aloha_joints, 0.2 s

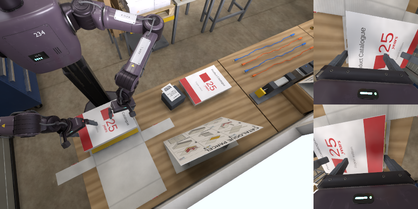R joints 73 35 -83 106 -73 -8 157, 430 -26 140, 0 32 -95, -1 -95 -32, 110. L joints 75 59 -85 111 -71 2 140, 432 174 144, -1 -32 -95, 1 -95 32, 110. Torso joints 835. Base. Camera 774 218 908, -36 19 -91, 46 89 1
[1.307, 1.036, -1.487, 1.941, -1.236, 0.030, 2.448, 1.00, 1.266, 0.614, -1.453, 1.845, -1.269, -0.136, 2.732, 1.00, 0.835, 0.000, 0.000, 0.000]

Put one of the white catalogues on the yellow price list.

[1.277, 1.034, -1.485, 1.938, -1.176, 0.042, 2.429, 1.00, 1.236, 0.619, -1.448, 1.843, -1.208, -0.138, 2.703, 1.00, 0.836, 0.000, 0.000, 0.000]
